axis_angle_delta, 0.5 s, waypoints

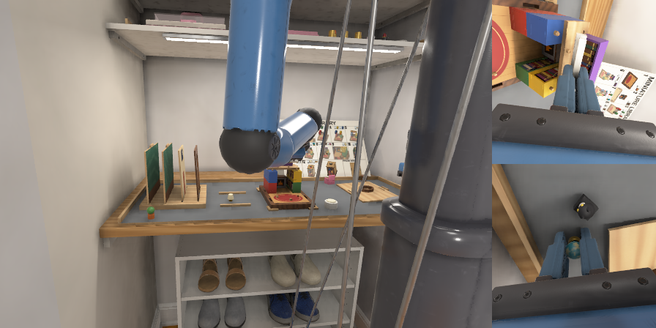R 395 -400 21, 0 0 -100, 2 100 0, 20. L 463 50 154, 80 -1 -61, 61 -1 80, 7. Base. Camera -384 322 328, 96 -15 -22, -15 -99 2

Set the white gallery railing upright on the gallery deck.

right position: 0.0 0.0 0.0; rotation: -0.67 0.73 0.13 0.1; gripper: 1.7
left position: 0.9 0.0 0.5; rotation: 0.00 1.00 -0.01 17.1; gripper: 0.5
base: 0.0 0.0 0.0
